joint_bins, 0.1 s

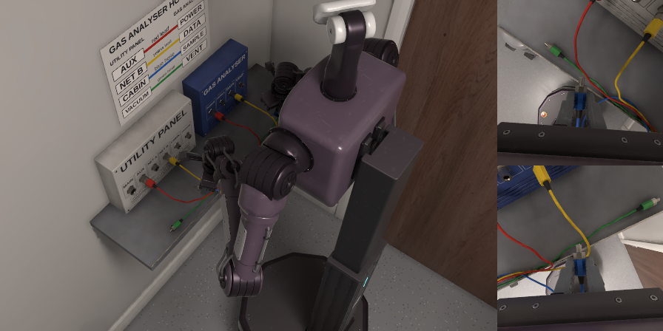R joints -22 -2 8 127 -34 -93 46, 367 -237 142, 21 -8 -98, -34 -94 0, 16. L joints -9 28 -38 126 16 -98 59, 351 140 140, 21 12 -97, 51 -86 0, 15. Torso joints 910. Base. Camera -293 791 1531, 35 -47 -81, -79 -61 1

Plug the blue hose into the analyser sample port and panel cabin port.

130 128 126 126 128 126 127 1 129 126 128 128 127 128 125 1 128 128 128 128
